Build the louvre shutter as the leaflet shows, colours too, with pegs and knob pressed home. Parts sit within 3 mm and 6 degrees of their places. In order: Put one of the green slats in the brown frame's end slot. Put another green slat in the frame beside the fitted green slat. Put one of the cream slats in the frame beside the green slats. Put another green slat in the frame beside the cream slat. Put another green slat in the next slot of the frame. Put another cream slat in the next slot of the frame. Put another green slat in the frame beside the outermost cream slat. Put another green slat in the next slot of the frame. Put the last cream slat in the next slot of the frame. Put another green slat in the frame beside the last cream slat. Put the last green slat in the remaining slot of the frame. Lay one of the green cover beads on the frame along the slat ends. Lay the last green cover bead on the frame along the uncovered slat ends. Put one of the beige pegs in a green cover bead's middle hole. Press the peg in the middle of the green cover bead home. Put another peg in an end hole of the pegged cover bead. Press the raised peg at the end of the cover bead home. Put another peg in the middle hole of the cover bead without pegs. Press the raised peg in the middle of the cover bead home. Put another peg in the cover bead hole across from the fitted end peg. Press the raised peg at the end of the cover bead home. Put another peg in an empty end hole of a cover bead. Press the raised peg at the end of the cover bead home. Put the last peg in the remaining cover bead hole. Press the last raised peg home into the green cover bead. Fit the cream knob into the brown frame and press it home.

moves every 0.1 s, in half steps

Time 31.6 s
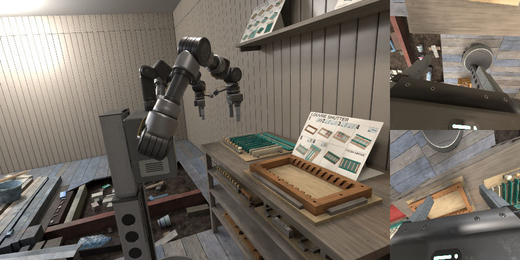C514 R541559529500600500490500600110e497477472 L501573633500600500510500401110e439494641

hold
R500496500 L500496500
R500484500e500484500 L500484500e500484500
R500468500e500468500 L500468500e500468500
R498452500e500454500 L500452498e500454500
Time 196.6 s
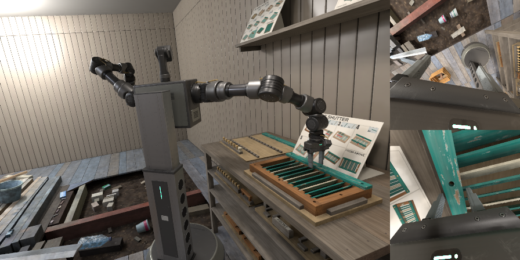C514 R634625509500600500404500471053e581524508 L364544708500600500592500462110e328465658

R500496500
R500478502
R498460504
R494454516
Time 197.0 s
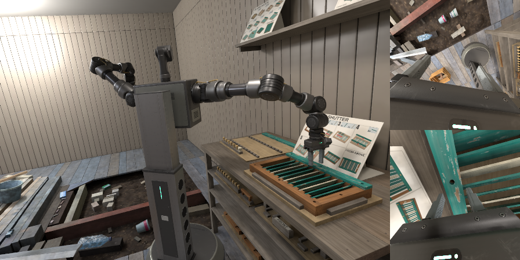C514 R634621509500600500404500470053e580522508 L365544708500600500592500462110e328465658

R489462531
R480478562
R471492586500500500503
R465500605
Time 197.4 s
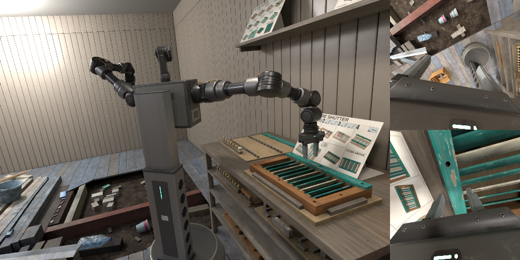C514 R631616519500600500404500471053e578519506 L364544708500600500592500462110e328465658

R463500613e506514505
R462500615
R463500613
R463500611
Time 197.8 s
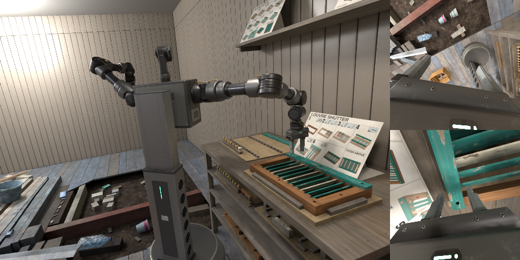C514 R623616541500600499404500471056e580521508 L364544708500600500592500462110e328465658

R465500611
R466500603502500500503
R469500593
R477500566e527496535
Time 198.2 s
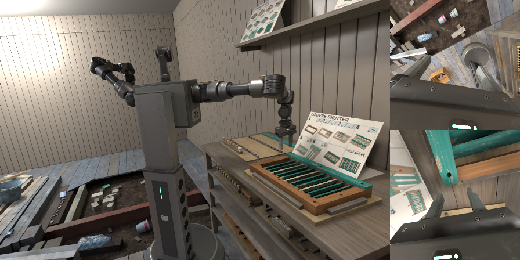C514 R617616561501600500404501471058e586522514 L365544708500600500592500462110e328465658

R485500545e520496524
R492500519
hold
hold
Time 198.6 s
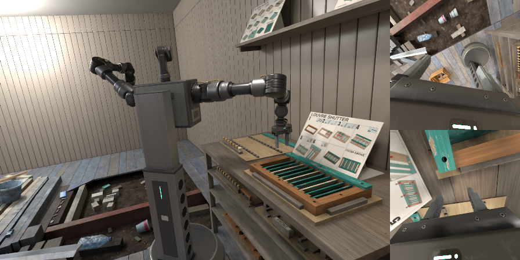C514 R615616567500600500404500471059e589522518 L364544708500600500592500462110e328465658

hold
hold
hold
hold
B500500504
